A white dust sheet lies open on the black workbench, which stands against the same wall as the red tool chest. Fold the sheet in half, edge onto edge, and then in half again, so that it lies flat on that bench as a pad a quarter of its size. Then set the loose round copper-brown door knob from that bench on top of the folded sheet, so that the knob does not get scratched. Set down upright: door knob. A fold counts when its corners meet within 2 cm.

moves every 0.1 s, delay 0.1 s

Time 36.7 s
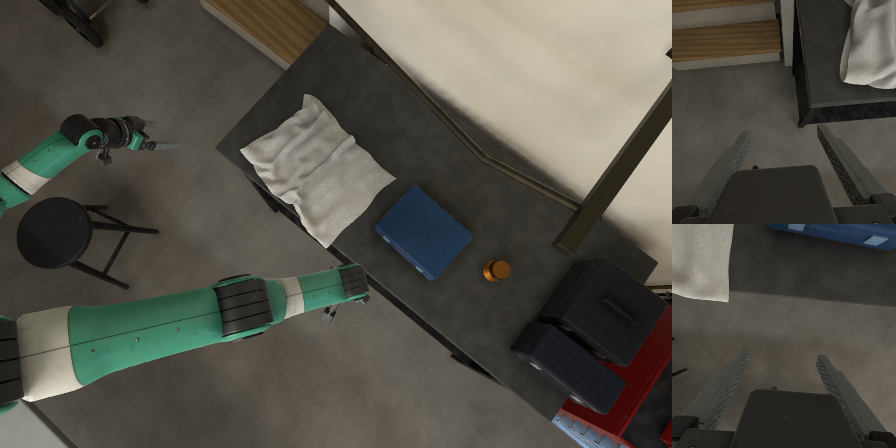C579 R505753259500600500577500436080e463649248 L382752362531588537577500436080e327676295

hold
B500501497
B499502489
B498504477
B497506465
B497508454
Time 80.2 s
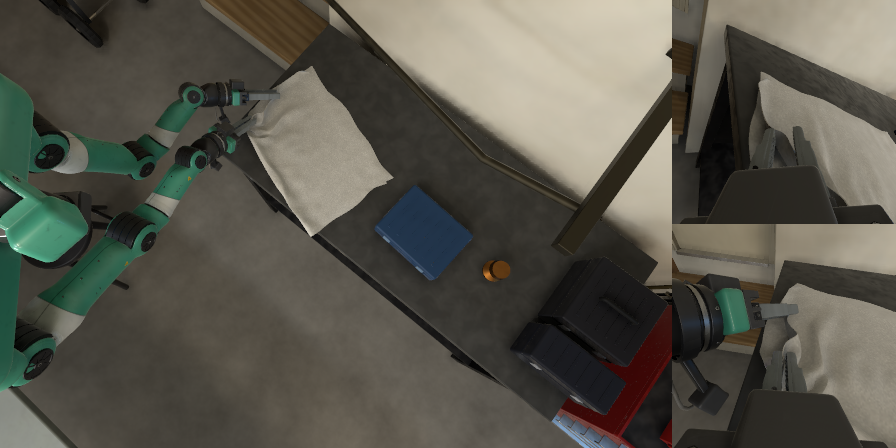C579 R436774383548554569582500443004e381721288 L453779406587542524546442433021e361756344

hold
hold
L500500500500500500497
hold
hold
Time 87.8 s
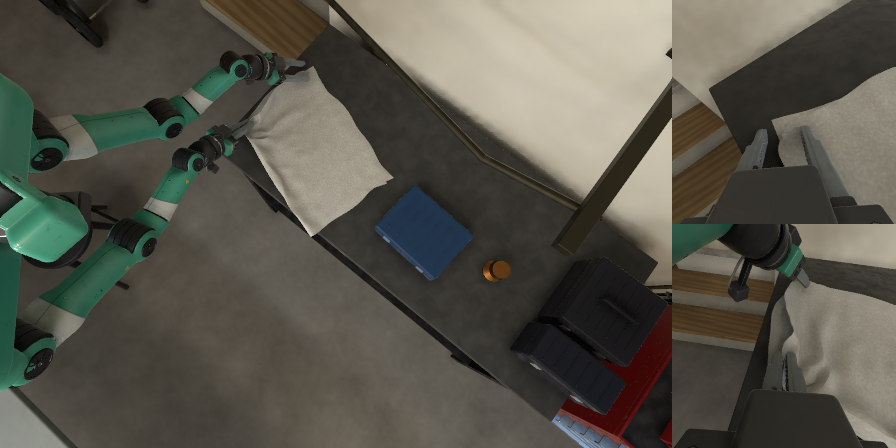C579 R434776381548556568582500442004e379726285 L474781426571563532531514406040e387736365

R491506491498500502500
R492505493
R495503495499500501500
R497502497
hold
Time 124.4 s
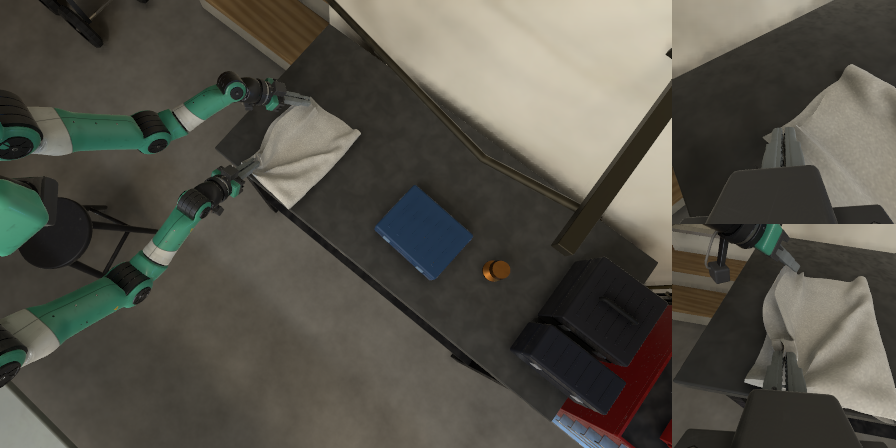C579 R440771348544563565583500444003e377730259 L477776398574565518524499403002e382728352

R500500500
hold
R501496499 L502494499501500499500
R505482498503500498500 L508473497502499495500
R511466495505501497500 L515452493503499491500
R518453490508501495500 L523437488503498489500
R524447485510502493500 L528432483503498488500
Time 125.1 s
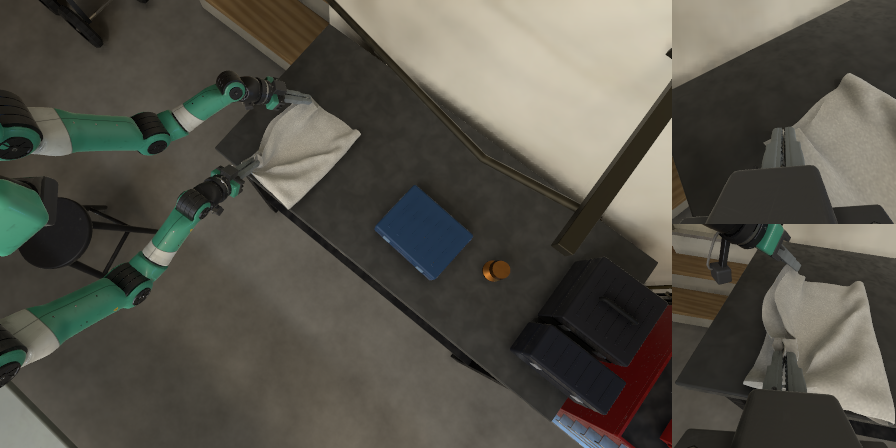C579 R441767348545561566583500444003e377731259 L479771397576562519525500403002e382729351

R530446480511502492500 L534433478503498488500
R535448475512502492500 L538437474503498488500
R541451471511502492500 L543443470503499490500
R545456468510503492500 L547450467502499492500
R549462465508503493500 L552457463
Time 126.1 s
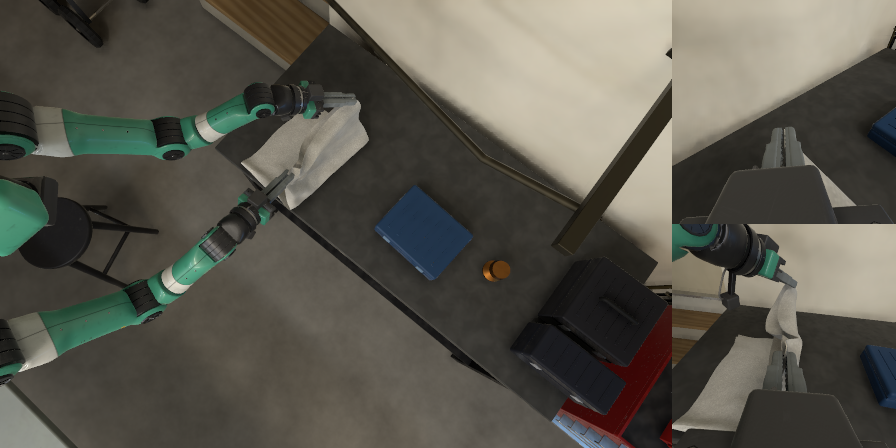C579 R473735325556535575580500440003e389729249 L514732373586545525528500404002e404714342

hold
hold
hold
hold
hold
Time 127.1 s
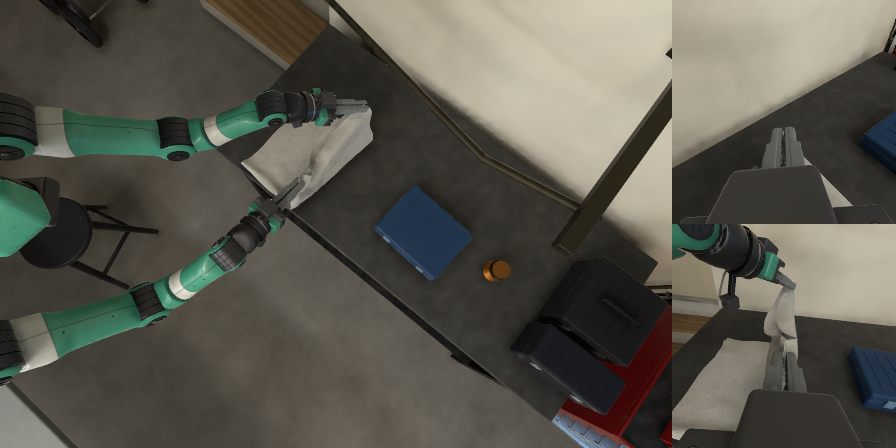C579 R476736323558534574579500439003e390732248 L517733371586545525528500404002e406715342

R500520500e501521500 L500520500e500521500
hold
hold
hold
hold
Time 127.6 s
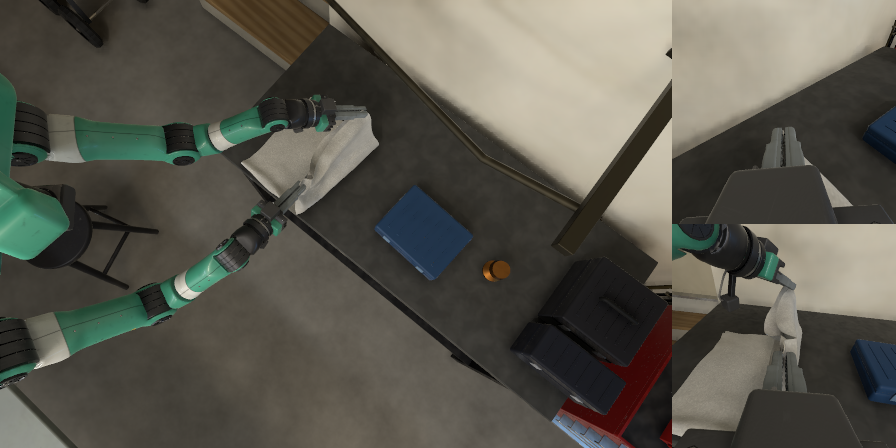C579 R476742323558534574579500439003e390738248 L517739371586545525528500404002e406721342

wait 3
R516505488499500501500 L516505488500501502500
R530510476498500502500 L530510477499502504500
R532518474497501503500 L532518475498503509500
R522524482495501504500 L519524484497503513500
R499531500494501505500 L495530502496502517500
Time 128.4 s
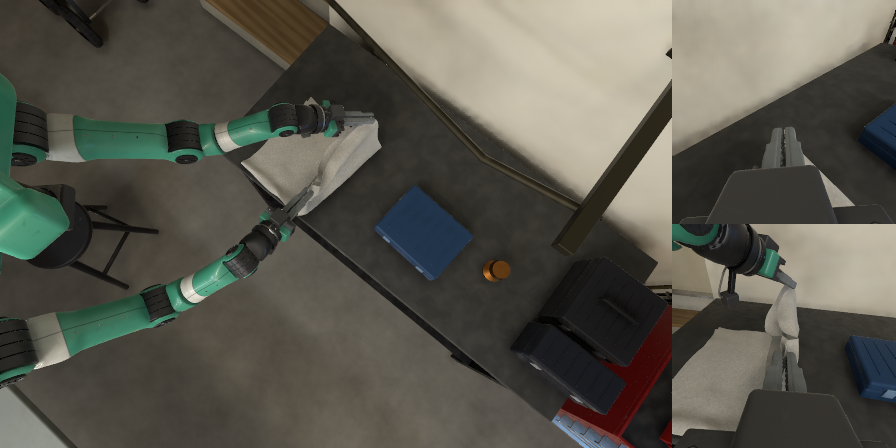C579 R484745317557537574579500439003e395735246 L525743365584550522526500403002e414709340

R481534515493501506500 L476535518496501518500
R471539523492500507500 L466540527496501514500
R467542526490499508500 L462546529
R470544523489499508500 L464551527
R475543520489499508500 L470553523500500501500
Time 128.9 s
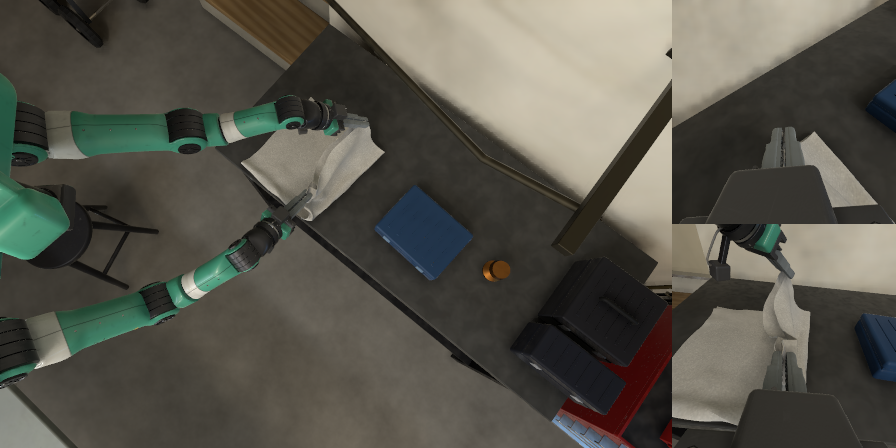C579 R477759323554549569579500439003e391736250 L516757372574565518524500403002e411712346

R482539515490500508500 L476552518
R487534511491500507500 L482548514501500499500
R491527508493500505500 L486540511501500497500
R493521505 L489531508502500494500
R496513503 L493522506
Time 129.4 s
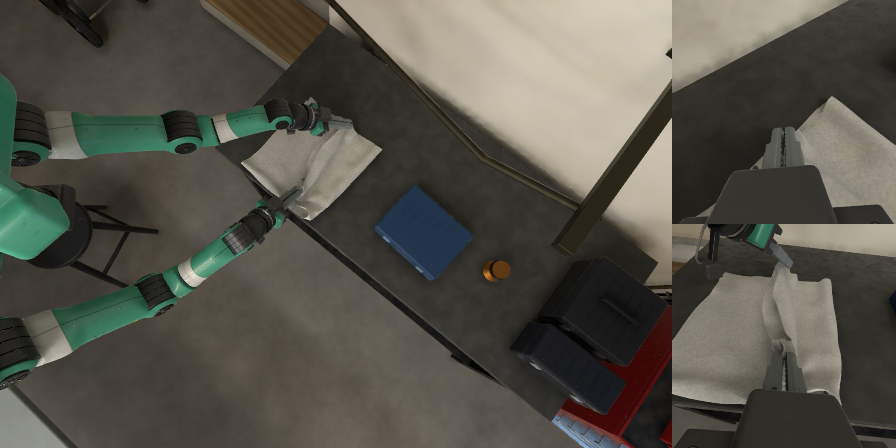C579 R470773328548561563579500439003e391735254 L508775378575564519524501403002e406718348

L496515505
L498508504
R500501500
hold
hold
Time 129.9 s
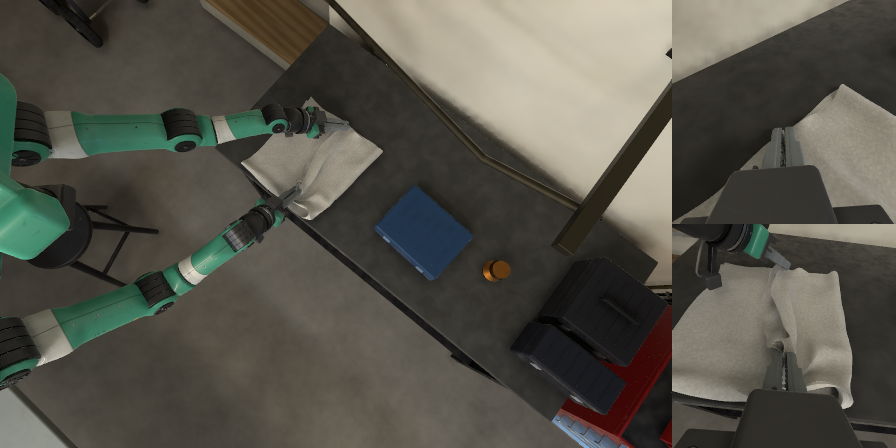C579 R470776328548562562579500439003e391735255 L507780380577561519524501403002e406717349

hold
L499501500500500500515
L499500500500500500521
L499499501
L499497502500500500535
L500496503
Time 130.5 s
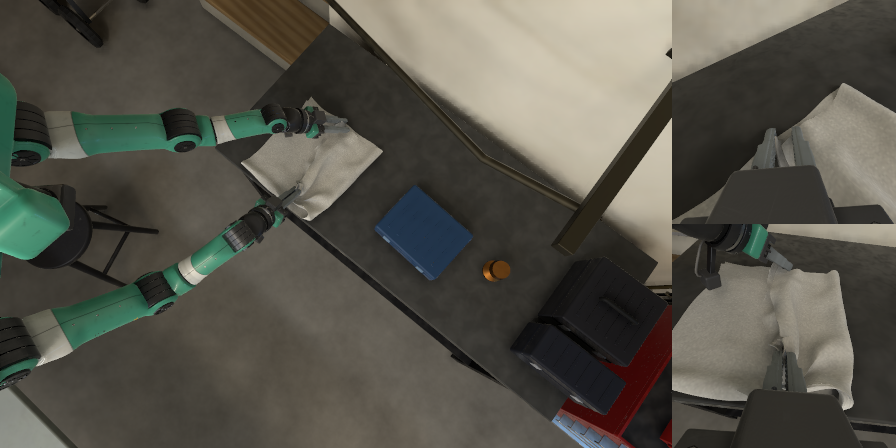C579 R470776328548562562579500439003e391735255 L506780380577560519524501403023e406718349

L499496503
L499498503
hold
hold
hold
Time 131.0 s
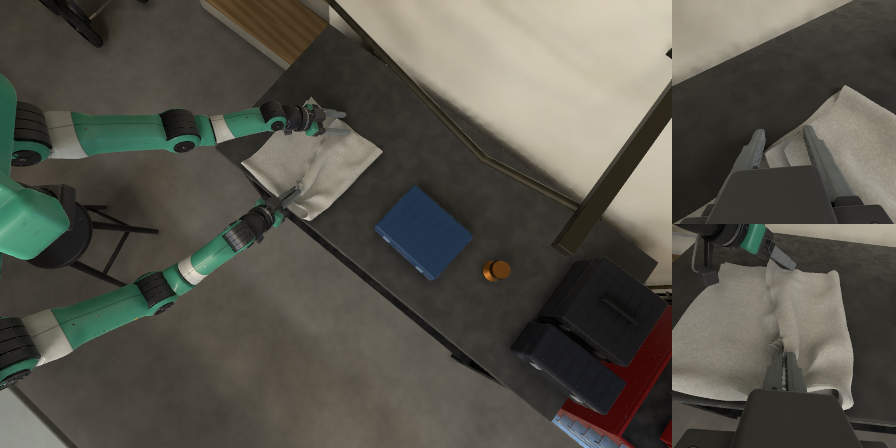C579 R470776328548562562579500439003e391735255 L506779381577561519524501403046e405719349

hold
hold
hold
hold
L498488502500500500503
L493478505500500500496
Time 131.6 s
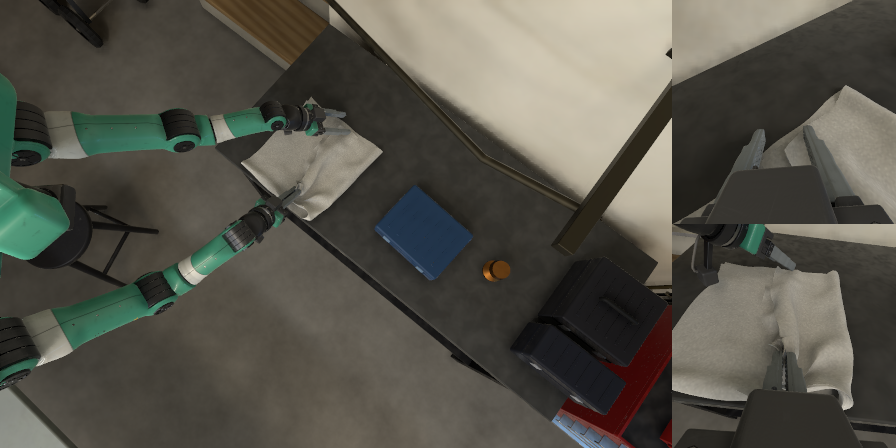C579 R470776328548562562579500439003e391735255 L506779381577561519524501403046e405719349

L480475514499500500500
L465479522498500500492
L454487528497500499500
L448492531497500499500
L448499533496501499500
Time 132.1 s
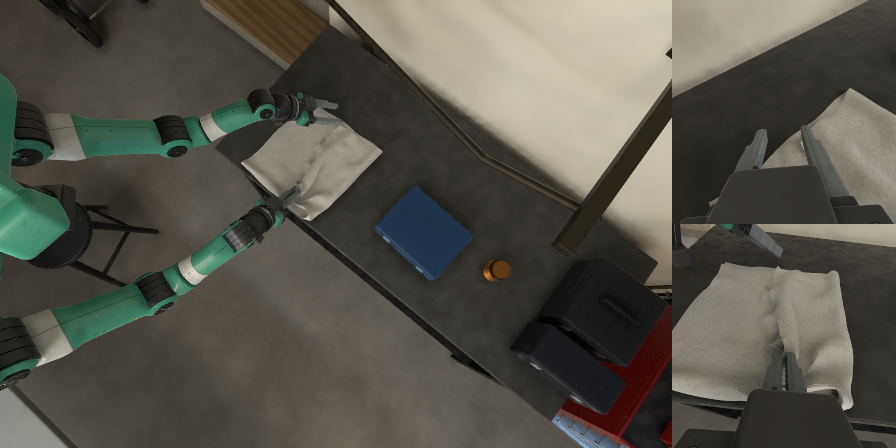C579 R470776328548562562579500439003e391735255 L496771388577561518524499403041e392731350

L450505535496501499500
L457515533495501500500
L465524528495500502500
L478527518
L488525508497500503500
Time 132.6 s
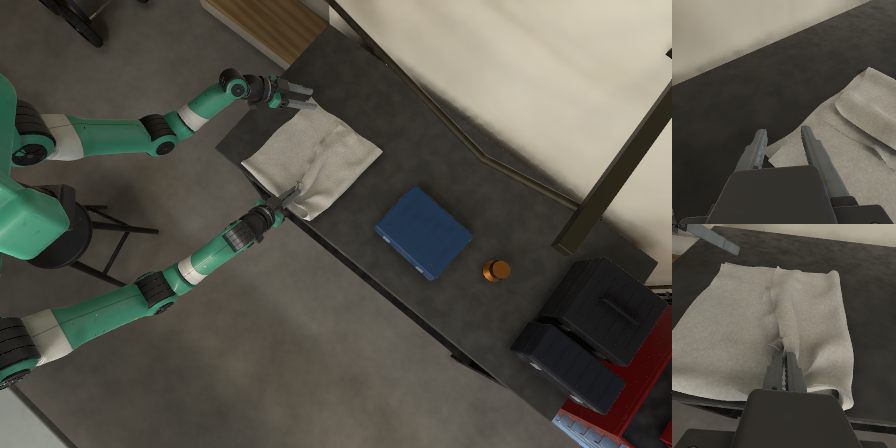C579 R470776328548562562579500439003e391735255 L479775400577562514523493403041e382736355

L495517502
hold
hold
hold
hold
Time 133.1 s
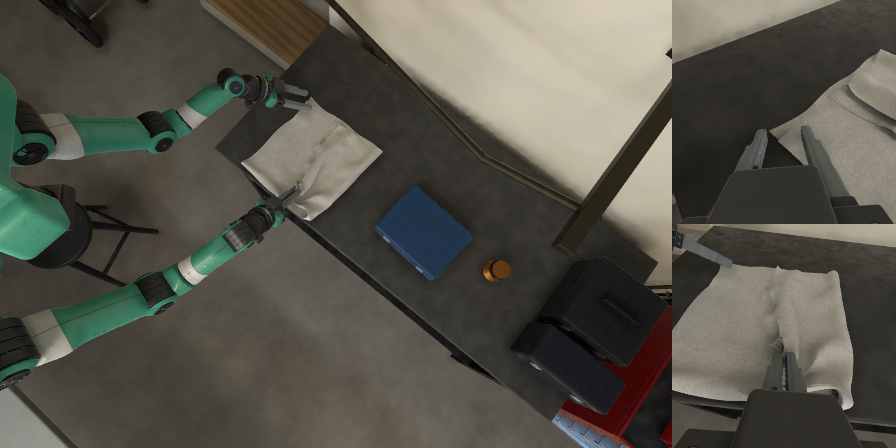C579 R470776328548562562579500439003e391735255 L477781401576564513523492403041e382735356

L502502497499500499500
L502503495497499498500
L503504493
L502503493498500498500
L502502493499500499500
L502500494
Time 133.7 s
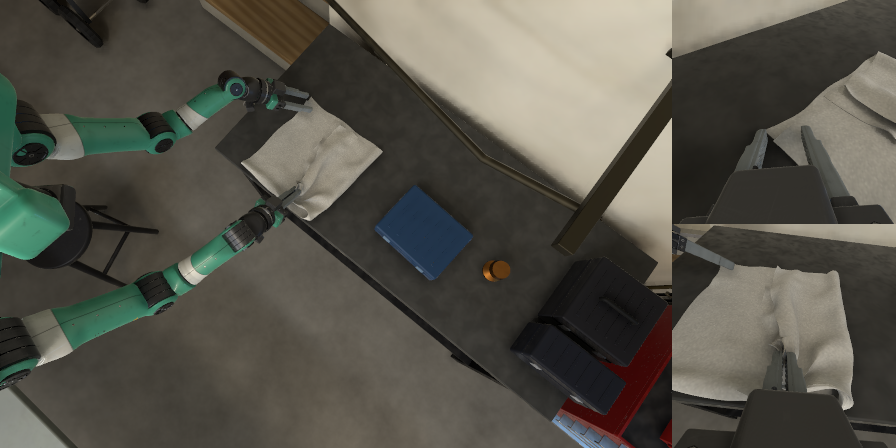C579 R470776328548562562579500439003e391735255 L477782399577563512524489404041e382736355

L502498495
L501496496
L501495496
L501493496
L501492494
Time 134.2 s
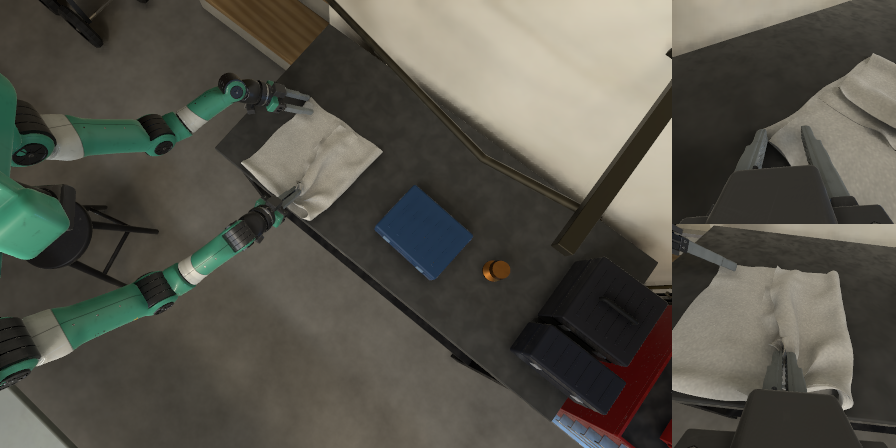C579 R470776328548562562579500439003e391735255 L478781397577562512524488404041e382737354

L502492493
L502493492
L502495492
L501497493
L501499496
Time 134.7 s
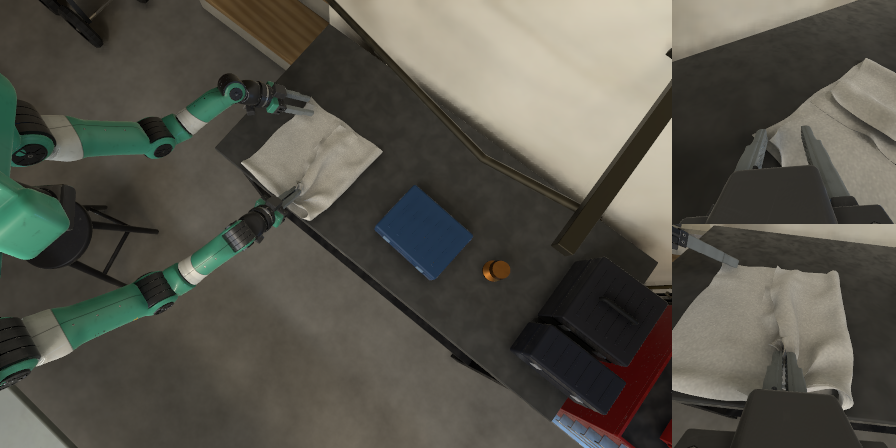C579 R470776328548562562579500439003e391735255 L479778395577562512524488404041e381737352

hold
hold
hold
L499500503501500500487
L498501506502501500474
L498502509504501501500
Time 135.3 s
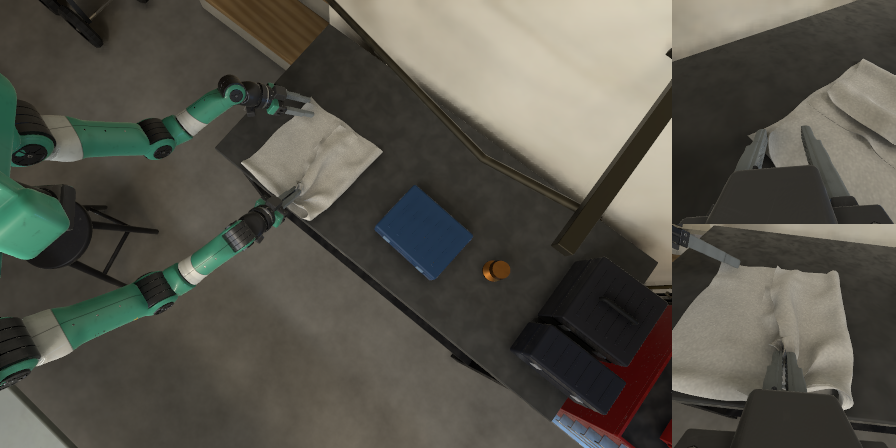C579 R470776328548562562579500439003e391735255 L479778394577562512524489404034e381737352

L498502510505500501480
L498502509505500501500
L498503508505500501495
L498502507504500501500
L499501505503500501500
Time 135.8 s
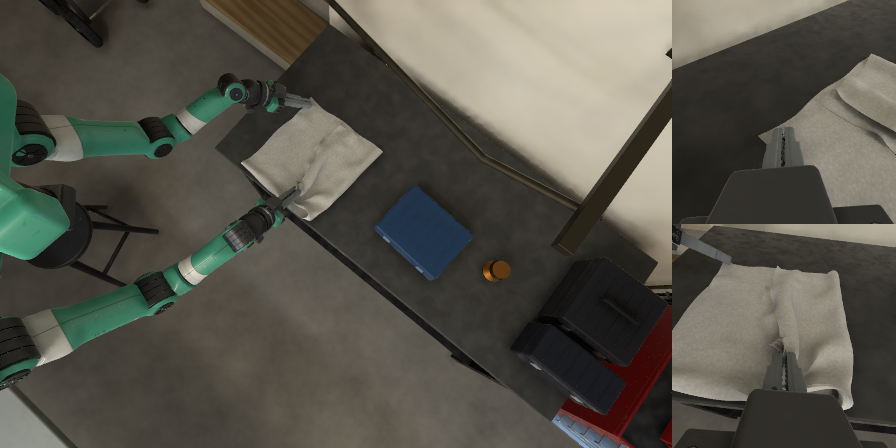C579 R470776328548562562579500439003e391735255 L478779398577562515523495403001e381737353

L499500503
L500499501
L501492499503499499500
L504483497504497498500
L508476498505495495500
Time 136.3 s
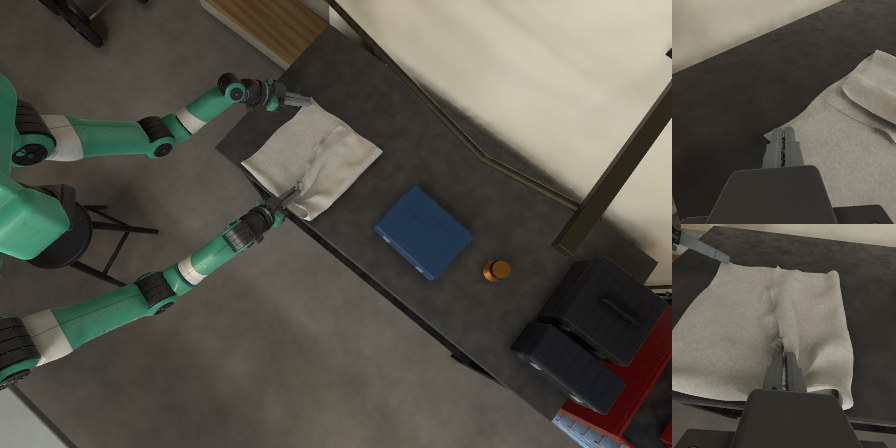C579 R470776328548562562579500439003e391735255 L478778399576562517524498403001e381737352

L512474501504494493500
L513479506503494493500
L513486510502495494500
L511494513
L510499513501497498500
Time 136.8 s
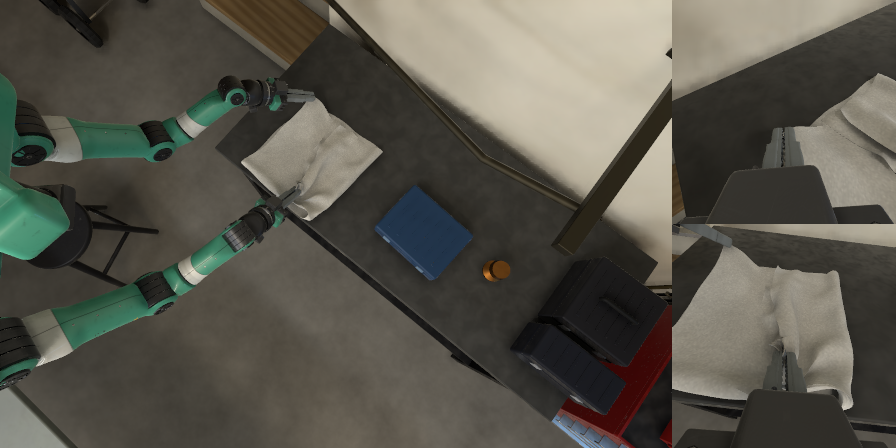C579 R470776328548562562579500439003e391735255 L482770399579556525530500405001e382738351

hold
hold
L501500502
hold
hold
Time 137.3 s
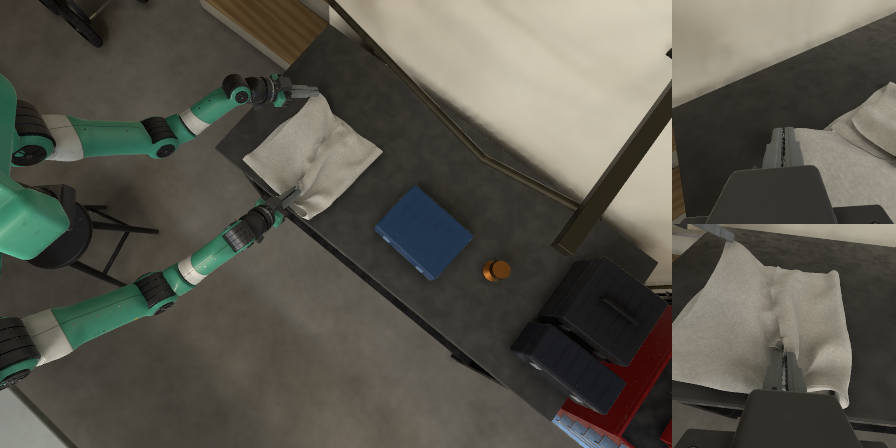C579 R470776328548562562579500439003e391735255 L484770403579554527532500405001e384736352

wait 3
L499501501494497498500
L499501501488495497500
L498501502483492495500
L497501502480491494500
L497502502480491494500
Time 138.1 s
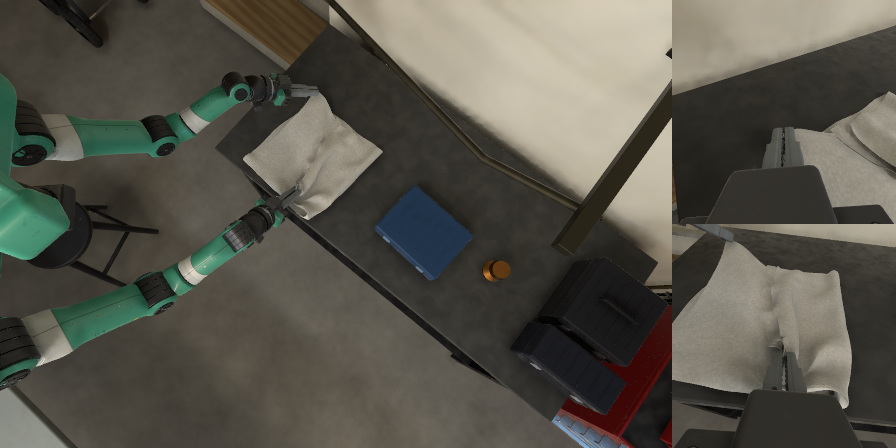C579 R470776328548562562579500439003e391735255 L484770403580555525538485409001e384735353

L497502502480491494500
L497502502480490494500
L497502502479490494500
L497502502479490494500
L497503502480491494500
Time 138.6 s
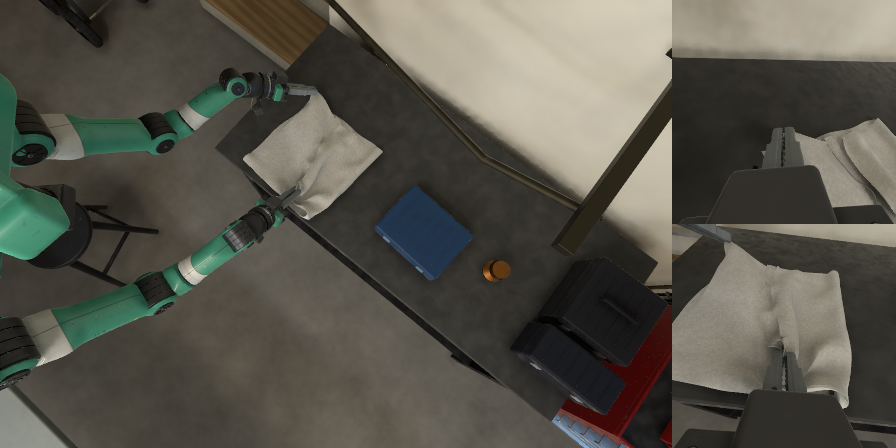C579 R470776328548562562579500439003e391735255 L482771404581554520547459422001e383735355

L498502502480491493500
L498503502480490493500
L498503502479490494500
L498503502479491495500
L498503503479491496500
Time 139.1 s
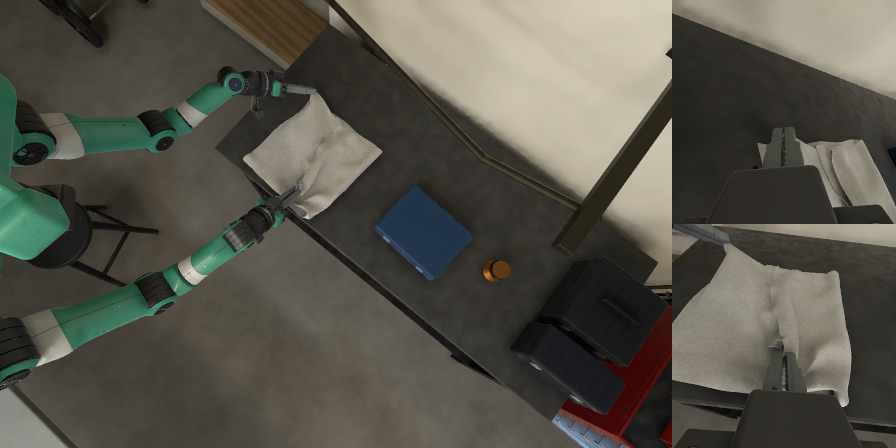C579 R470776328548562562579500439003e391735255 L482772404583553517551438440001e382735356

L498503503479491496500
L499503503479491496500
L499504503479491495500
L499505504479491495500
L499506505479491495500
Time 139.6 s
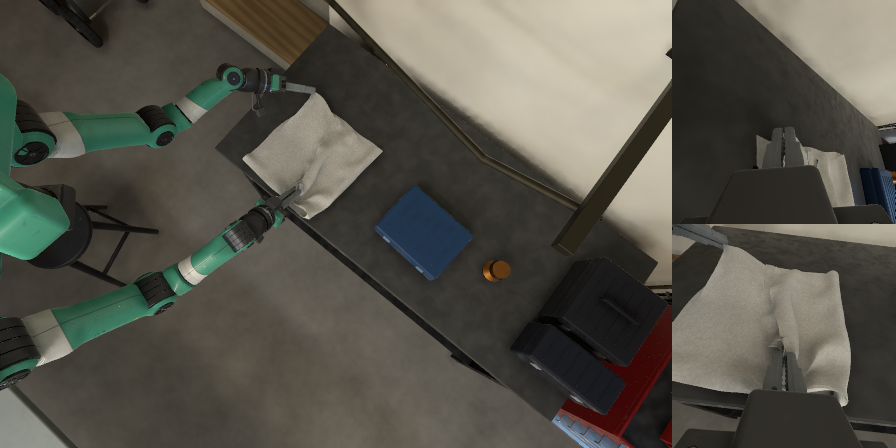C579 R470776328548562562579500439003e391735255 L481774406585551511552421469001e383733359

L498509505480492496500
L498512505482493497500
L498516505485494498500
L498517505488495499500
L498514504
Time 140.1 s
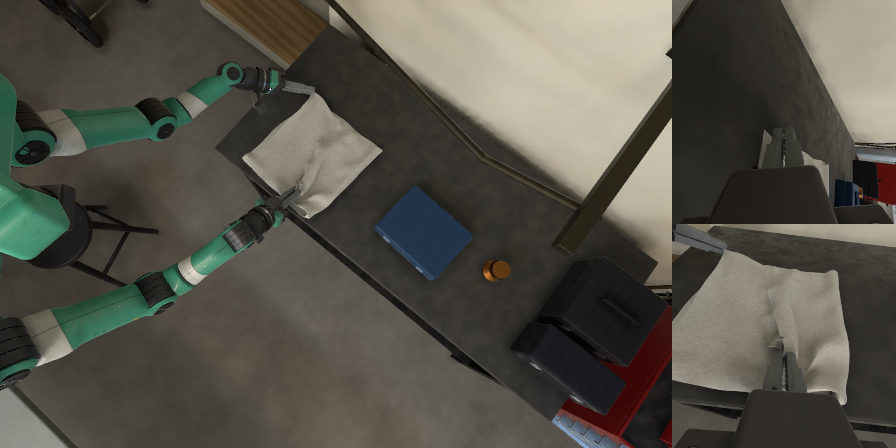C579 R470776328548562562579500439003e391735255 L480779407586550508550414493001e384730363

L499508502496498500515
L500502501498499500512
L501498500499500500520
L501495500
L498495499
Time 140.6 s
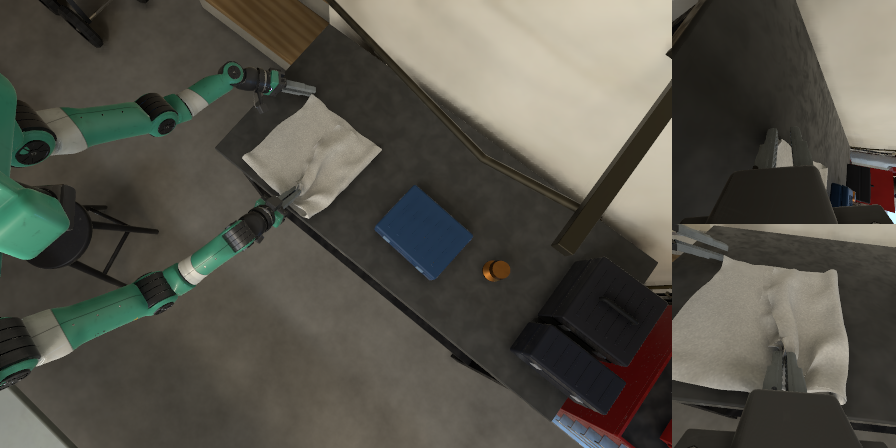C579 R470776328548562562579500439003e391735255 L481780408586550507550413497016e385729364

L485496498
L473497498501500500507
L466499496505502501500
L467498495511505502500
L474495494516507502500
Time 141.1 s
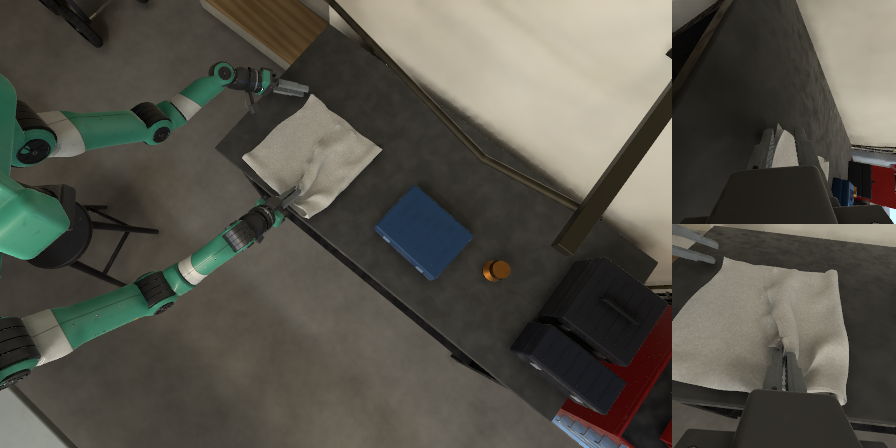C579 R469776328548562562579500439003e391735255 L472779407586551507551414493023e377736360

L481492495520508503505
L486490495522509503500
L489489496523509503500
L493489498523510502500
L497489499523510502503
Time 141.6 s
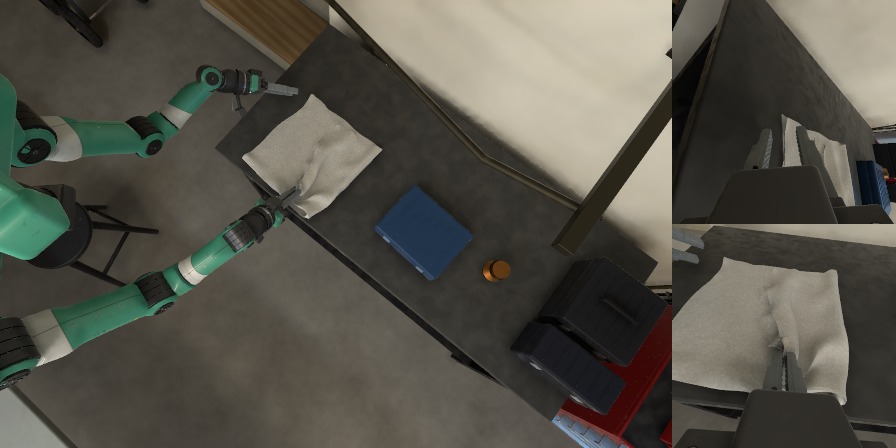C579 R470776328548562562579500439003e391735255 L466775405585551512552422464028e371741354

L502490498522510503500
L506490497522510504500
L511491494522511504500
L515492492522511505500
L519492490521511506500
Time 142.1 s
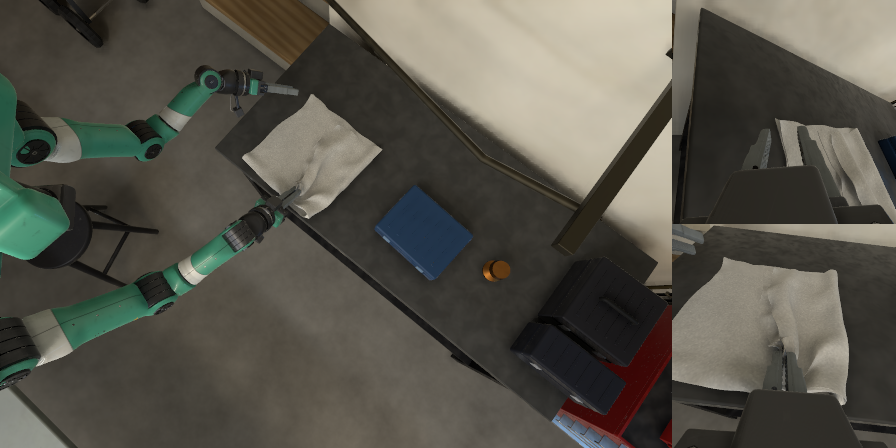C579 R470776328548562562579500439003e391735255 L467772404585551515548437439031e371741353

L522493488521511508503
L524494486521511509500
L524497485521511509500
L525498483520512509500
L527500481519513509500
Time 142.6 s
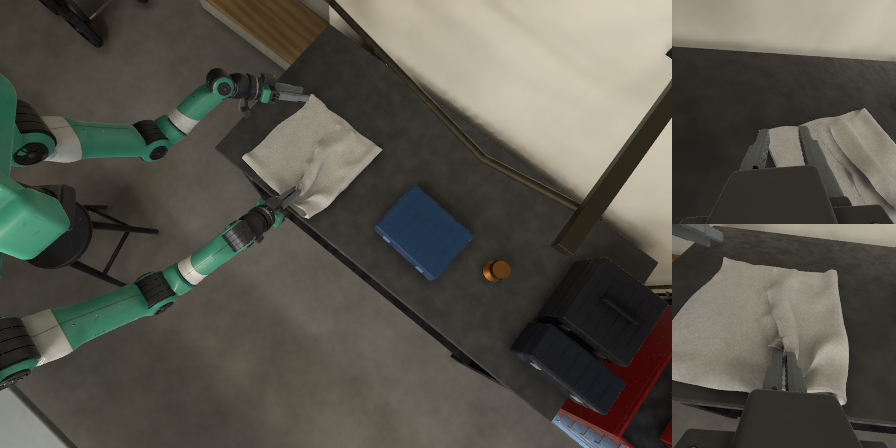C579 R470776328548562562579500439003e391735255 L477769399581556518542465416034e378739352

L530501479519513509500
L533503476519514509500
L535504473519514509500
L535505472518513509500
L526504479513509507500
